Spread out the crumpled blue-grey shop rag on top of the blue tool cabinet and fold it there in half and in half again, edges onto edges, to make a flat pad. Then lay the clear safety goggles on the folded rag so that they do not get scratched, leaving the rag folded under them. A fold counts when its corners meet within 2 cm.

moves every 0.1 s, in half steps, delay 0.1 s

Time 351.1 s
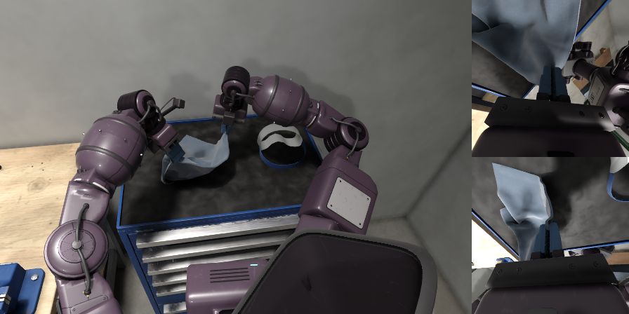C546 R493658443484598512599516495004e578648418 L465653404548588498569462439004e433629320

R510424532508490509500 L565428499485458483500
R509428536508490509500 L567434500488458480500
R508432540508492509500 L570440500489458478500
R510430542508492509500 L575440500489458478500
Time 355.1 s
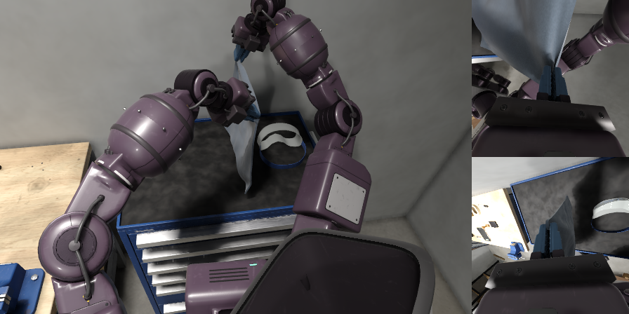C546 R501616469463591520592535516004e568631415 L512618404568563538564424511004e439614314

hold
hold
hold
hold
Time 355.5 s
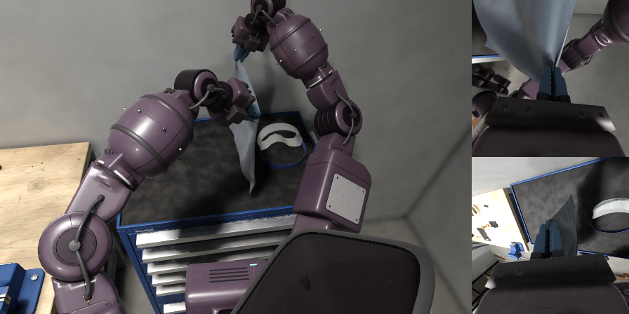C546 R501616469463591520592535516004e568631415 L512618404568563538564424511004e439614314

hold
hold
hold
hold
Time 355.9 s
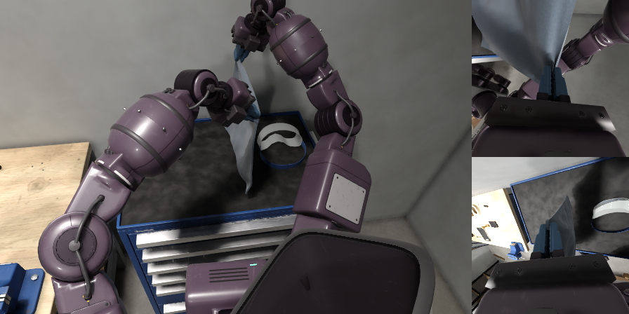C546 R501616469463591520592535516004e568631415 L512618404568563538564424511004e439614314

hold
hold
hold
hold
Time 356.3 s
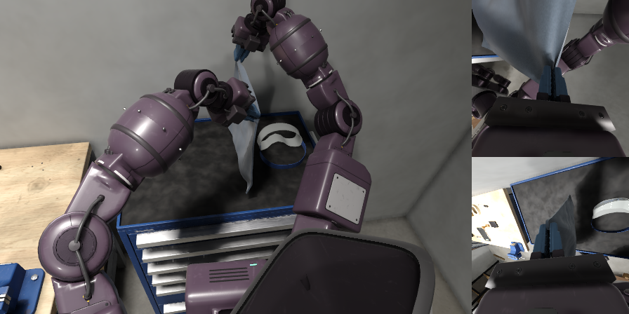C546 R501616469463591520592535516004e568631415 L512618404568563538564424511004e439614314

hold
hold
hold
hold
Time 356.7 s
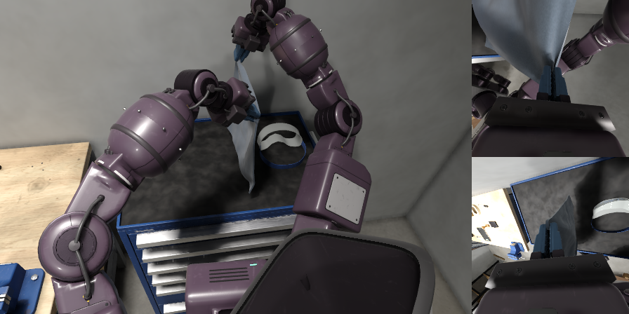C546 R501616469463591520592535516004e568631415 L512618404568563538564424511004e439614314

hold
hold
hold
hold
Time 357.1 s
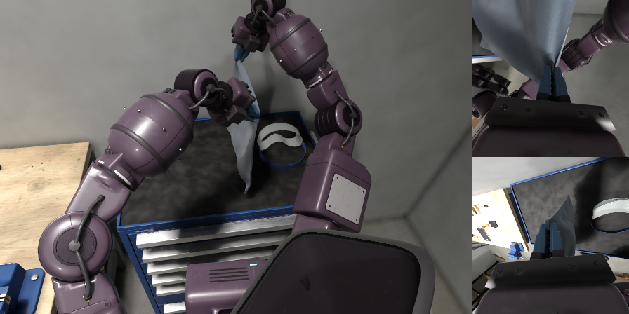C546 R501616469463591520592535516004e568631415 L512618404568563538564424511004e439614314

hold
hold
R501498498 L501498498
Re493510505 Le502502501
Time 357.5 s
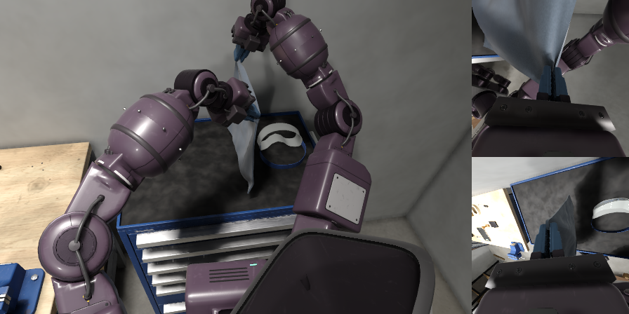C546 R502616469463591520592535516004e568631415 L512618404568563538564424511004e439614314

R501498498e488518508 L501498498
Re483522512 L499500502e498512506
Re480522512 Le499514507
Re477522509 Le499516507
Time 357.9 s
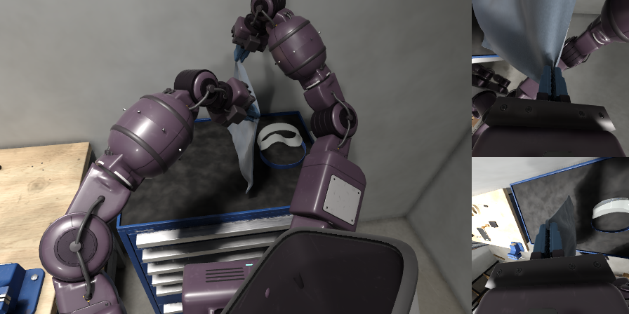C546 R501617469463591520592535516004e564635417 L511618404568562538564424511004e439616315

R503496500e477522509 Le497524513
Re476522511 Le492540522
R499500502e475518508 L500498500e494546526
Re479516506 Le497544526
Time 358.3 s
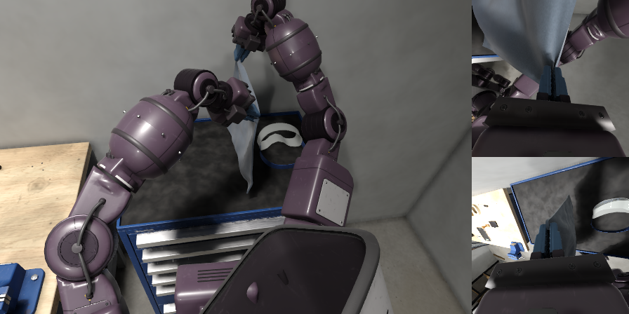C546 R502616469463591520592535516004e559640419 L512617404568562538564424511004e438624319

R497500500e486510504 L500502500e498538522
R499504502e493504499 Le499526514
Re498502499
hold
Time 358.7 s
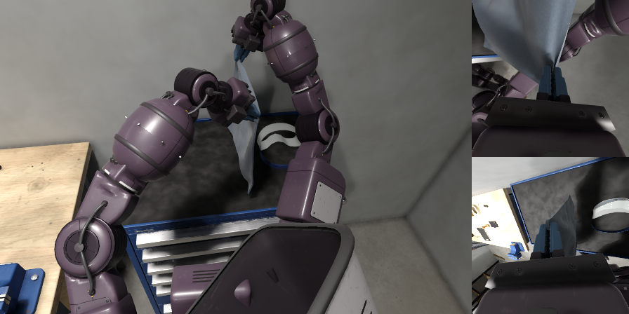C546 R502617469462591520592535516004e557642419 L512618404568563538564424511004e438629322

hold
R500500500
hold
hold
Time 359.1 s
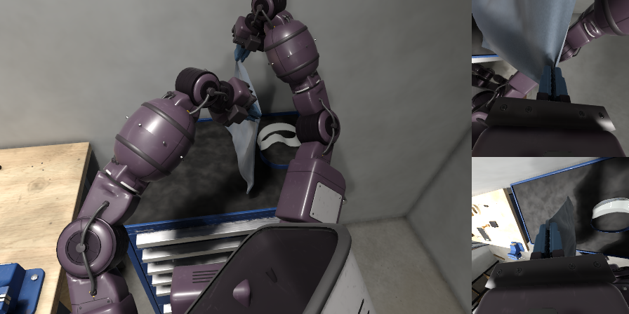C546 R502616469462591520592535516004e557641419 L512618404568563538564424511004e438629322

hold
hold
hold
hold
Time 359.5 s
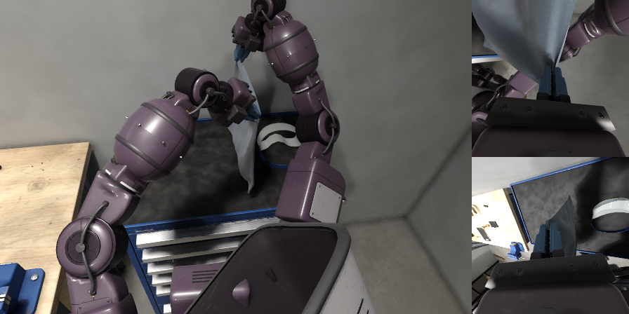C546 R502616469462591520592535516004e557641419 L512617404568563538564424511004e438629322

hold
hold
hold
hold
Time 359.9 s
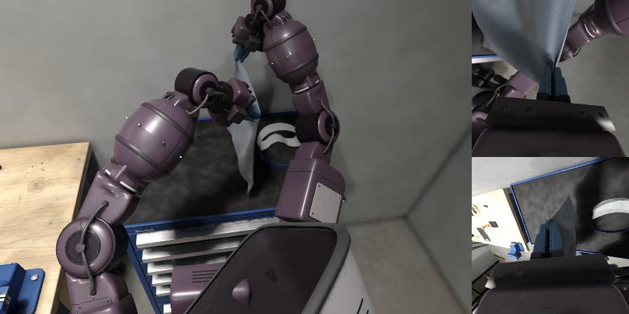C546 R502616469462591520592535516004e557641419 L512618404568563538564424511004e438629322

hold
hold
hold
hold
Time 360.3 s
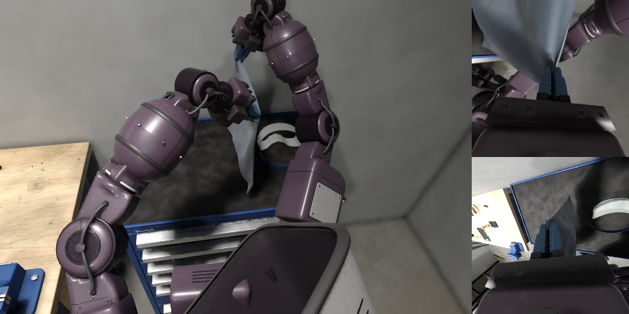C546 R502616469462591520592535516004e557641419 L512618404568563538564424511004e438629322

hold
R486532499498498499500 L487532497498502506500e483524512
R471564497497498497500 L473564496494504513500e468550520
R457584499494498498500 L456580497492504516500e461554520
R448584494494498498500 L448580494491504521500e458538507
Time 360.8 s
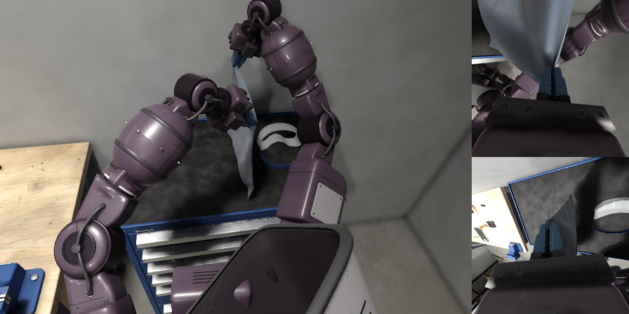C546 R497625469464591518593534516004e560648422 L508627403565568535569428511004e432637325

R442578486494498498500 L443576487489504522500
R436576487494498498500 L437576485489504522500
R434576490494496498500 L432574488489504522500
R432576488493496496500 L432574488489504522500
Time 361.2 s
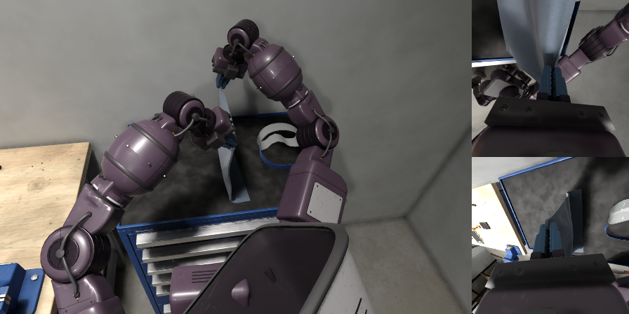C546 R484643466466593514593532516004e560652424 L495644401554579529580441514004e422643324

R430572487493498496500 L430570487489504522500
R428570487494498498500 L429570486489504522500
R426570486494498498500 L428568487489504522500
R426572486494498498500 L428568487489504522500
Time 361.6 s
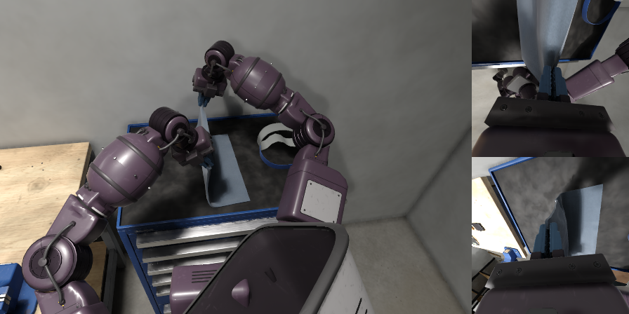C546 R469658464468594508594530516004e554650424 L480659398541589521588456515004e413648321

R426570489494498498500 L428568487489502522500
R426568489494498498500 L429568486489502522500
R426568486494498498500 L429568486488502521500
R426568486494498498500e435490501 L428568487489502522500
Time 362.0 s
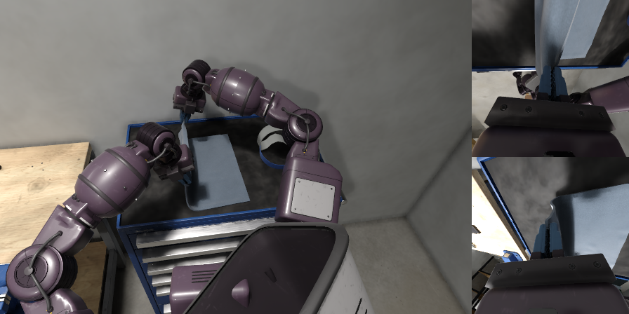C546 R453674461470595503594529516004e543645423 L464674395527596513595471516004e406652317

R425568488495498496500e432500501 L426568486489502522500
R426568489495498496500e427500497 L429566486489500522500
R432566488494498498500 L432564488489500520500
R438560491494498498500 L436558489490500518500
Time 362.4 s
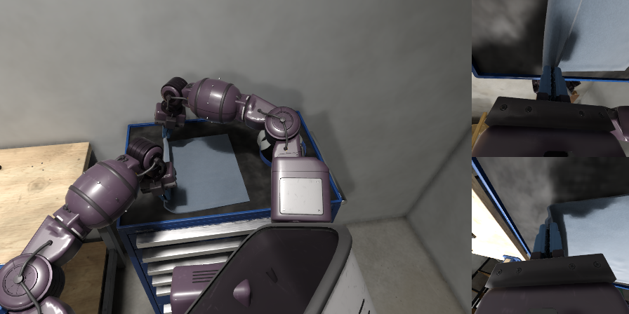C546 R437689457473596499595527517004e528645423 L448689392511599505598488517004e400656314

R449548492 L449546489492500516500
R461534491498500499540 L464534491494500513540
R478512495498500499540 L480518496498500509540
R490498500498500499540 L490504500500500503540
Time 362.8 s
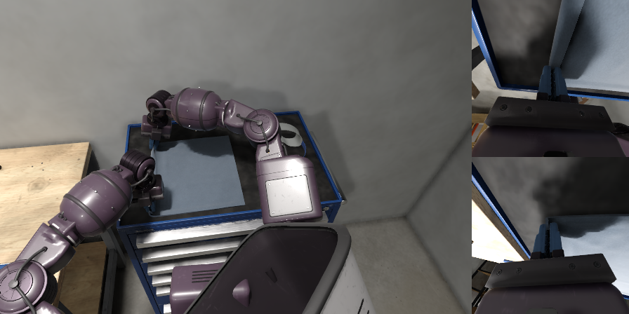C546 R427698455475597496595526516004e518647421 L438698390501600500599499517008e398658313

R496490502500500500540 L496500499500500500535
R496488499502500501540 L496494499
R487478497500500500534 L488476498
R480472496 L480460496
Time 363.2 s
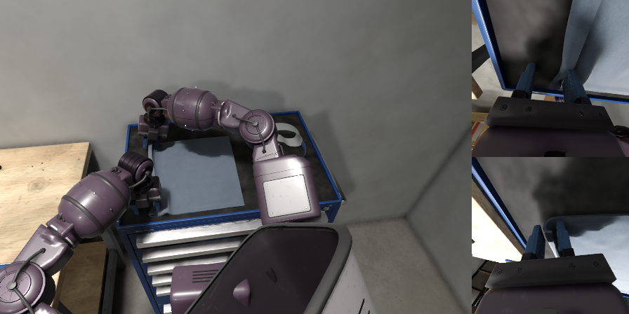C546 R426696455474597496595526516038e516646421 L437697390501600500599499517050e397657312

R484480497 L484470497
R496492499
hold
hold
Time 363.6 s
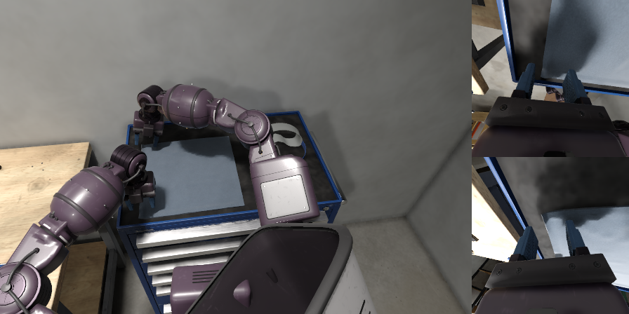C546 R423692455475597495595526516050e514645420 L434692390501600500599499517050e397656311

hold
hold
hold
hold
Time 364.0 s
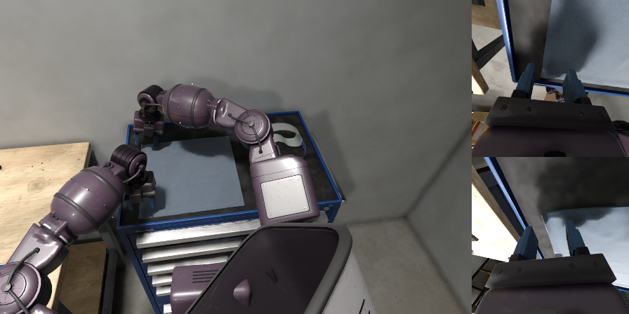C546 R423692455475597495595526516050e514645420 L434692390501600500599499517050e397655311

hold
hold
hold
R497502500
R497504503
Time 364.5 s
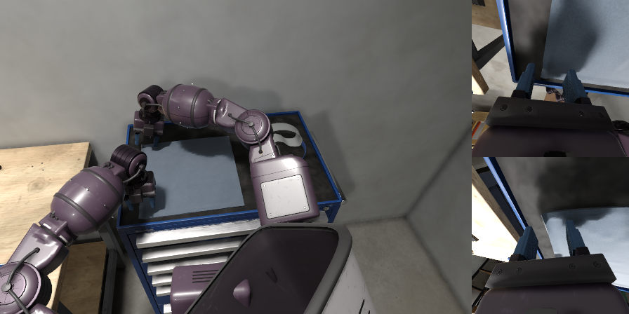C546 R423692455475597495595526516050e514645420 L434692389501600500599499517050e397655311

R499502502
hold
hold
hold
R493484502514498493500 L497482497509500502500
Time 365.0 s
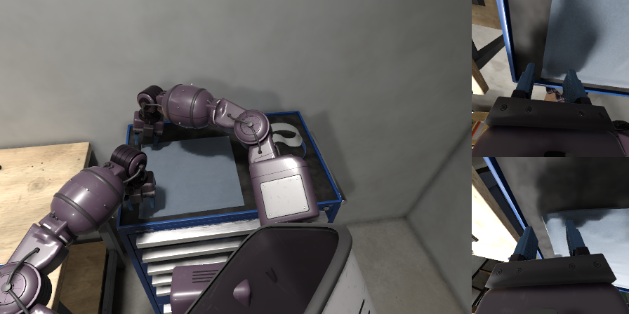C546 R423692455475597495595526516050e513645419 L434692389501600500599499517050e397655311

R487466503528494484500e473488488 L491464495517500504500
R486460499534492481500e475508495 L489462491520500504500e487486484
R487492503535492479500e478534508 L492494494522500502500e476496473
R488524508534494481500e480550515 L491526498522500502500
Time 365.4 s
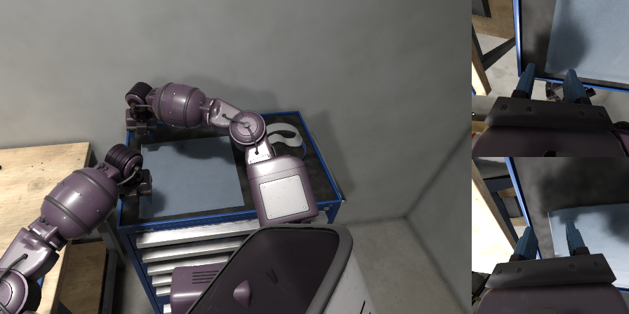C546 R421687456487598517596509525050e508647418 L433687388498599515599500517050e393653305

R489534504524496486500e488538511 L490534497516500503500
R496524502514496496500 L497524500509500502500
R503510500 L504510501
hold
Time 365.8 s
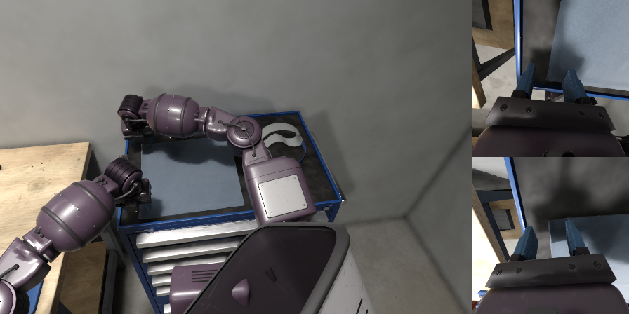C546 R419692456491595528596500528050e507652420 L432692388496597522599500517050e390655303

L497506500
hold
R501496498
hold
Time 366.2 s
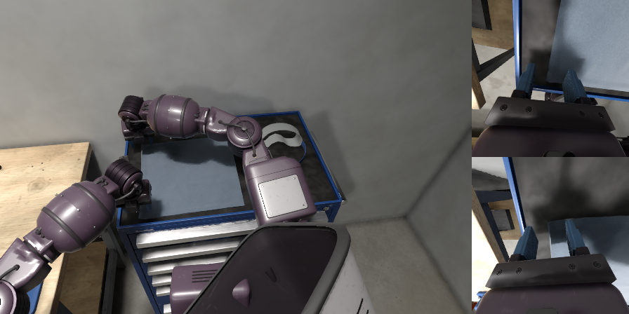C546 R419692456492596528596500528050e507652420 L432692388496597522599500517050e390655303

R498500499 L500500500
R500500500 L500500500
hold
hold
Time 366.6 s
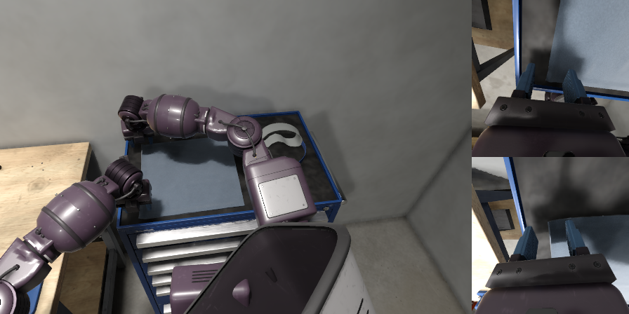C546 R419692456492596528596500528050e507652420 L432692388496597522599500517050e390655303

hold
R500504500 L500504500
R502516501 L501514498
R502528504 L504528498
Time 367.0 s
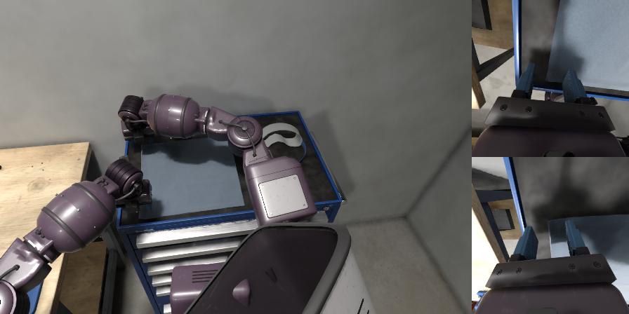C546 R419693456492596528596500528050e508652420 L432693388496597522599500517050e390656303

R501536506 L504536498
R500532503 L503534500
R500518500 L501520498
hold
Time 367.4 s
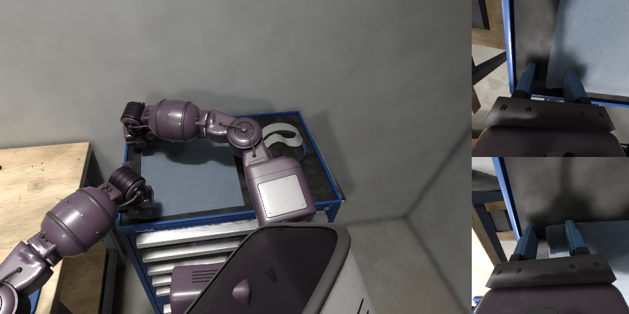C546 R420699456491595528596500528050e508654421 L433699387497597523599499517050e389659303

R499510502 L499512502
hold
R500510503500500500487 L500512503499500502488
R503508503 L503510503
R507508504500500500475 L506508502500500503475
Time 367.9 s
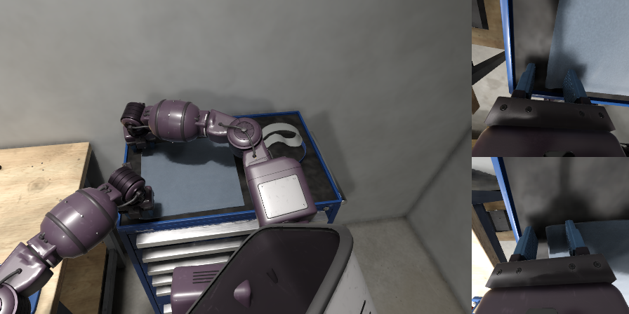C546 R420699456492596529596499528050e508654421 L433699387498597522599499517050e389659303

R509508505 L510506503
R509508505499500502469 L510506503500500503465
R506508502 L505508504
R506508502499500502493 L505508504499500502491
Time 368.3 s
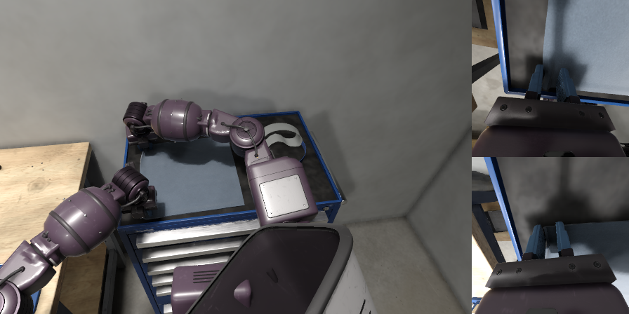C546 R422699457492596528596499528013e510654422 L435699388497597523599499517013e390659304

R507508504500500500494 L506508505499500502494
R507508504 L507508504499500502495
R507506504 L506506502
R507506504 L506506502
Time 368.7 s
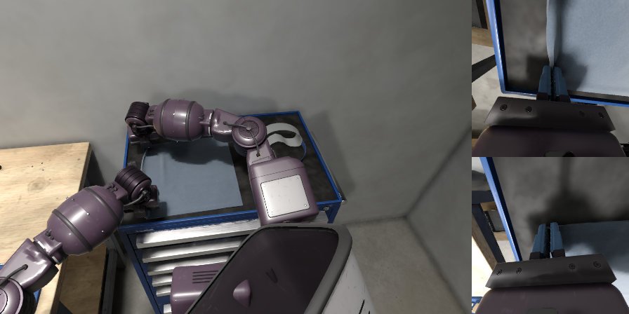C546 R423699457492596528596500528006e511653422 L436699388497598522599500517004e391658305

R507506504500500500490 L505506504
R507502504 L506502502500500500490
R510486503 L510486503501500498500
R517464504500502497500 L517466504501500496500
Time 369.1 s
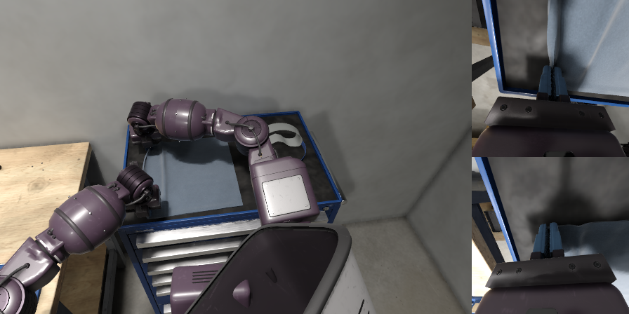C546 R425698457492596528596500528004e513653423 L437698388497598522599500517004e391658306

R529438506498502496500e520484498 L529440506502500494500
R539424506498502496500e526486500 L541424507501500493500
R551426508498504496500 L549424509501500493500
R556432510498504496500 L556430510502500491500
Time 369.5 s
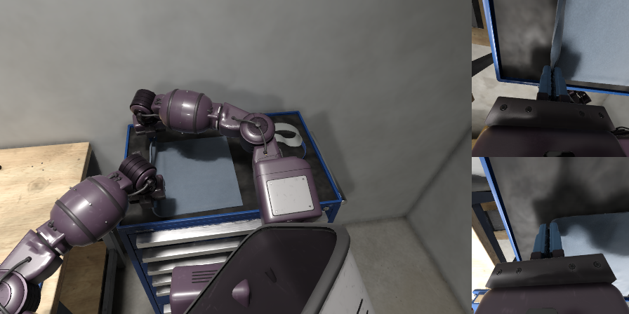C546 R432684459495596527596498526004e519649423 L445684390501597523598495517004e397651308

R565442512497502495500 L565438512502500491500
R574452514498502493500 L574448514502500491500
R583464516498504493500 L581462517502500491500
R580476513 L578472515502500491500
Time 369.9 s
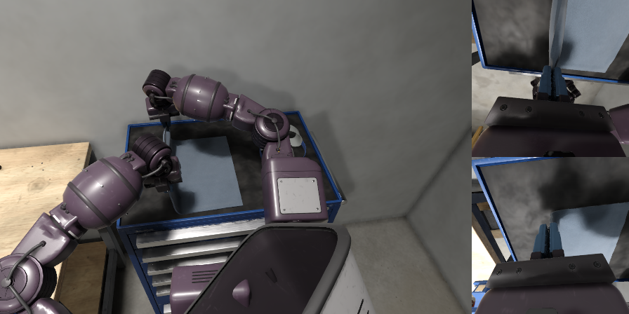C546 R449671462500597526597494524004e530647424 L462671393508597524598488517004e406645315

R549488509498502496500 L549488509
R516498503 L516496503
R496502499 L497502500
hold
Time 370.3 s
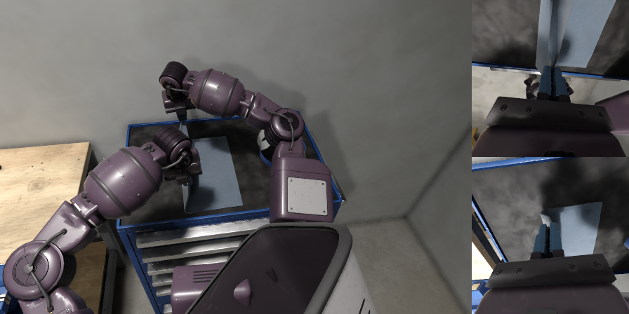C546 R456669463502597525597492523004e535647424 L468669394509596525598486517004e410644317

R502500501 L503500500
R500500500
hold
hold
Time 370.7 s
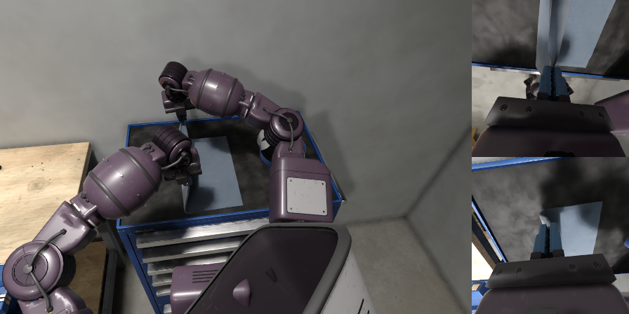C546 R456669463501597525597493523004e535647424 L468669394509596525598486517004e410644317

hold
hold
hold
hold
